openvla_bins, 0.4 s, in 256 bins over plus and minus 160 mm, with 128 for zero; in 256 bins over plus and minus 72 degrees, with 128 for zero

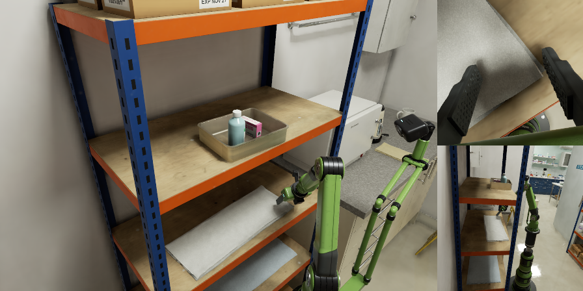R 300 243 1332, -16 44 88, 96 -14 24, 70. Camera 1875, -1 -86 -50

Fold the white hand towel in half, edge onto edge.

143 95 73 138 129 132 255
